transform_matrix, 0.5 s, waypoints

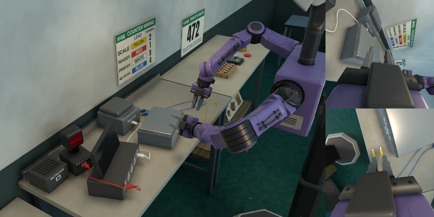R 499 50 159, 15 18 -97, 99 4 16, 18. L 510 260 188, 94 -30 -18, -1 -52 85, 32. Base. Camera -75 1326 992, 44 -73 -52, -85 -52 1
right matrix: -0.071 0.986 0.151 0.499 0.983 0.043 0.178 0.050 0.169 0.161 -0.972 0.159; gripper: 0.018
left matrix: 0.347 -0.007 0.938 0.510 0.797 -0.524 -0.299 0.260 0.493 0.852 -0.176 0.188; gripper: 0.032
base: 0.000 0.000 0.000

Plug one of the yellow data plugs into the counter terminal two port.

right matrix: -0.074 0.986 0.148 0.523 0.983 0.047 0.177 0.074 0.167 0.159 -0.973 0.021
left matrix: 0.347 -0.007 0.938 0.510 0.798 -0.523 -0.300 0.260 0.493 0.852 -0.176 0.187
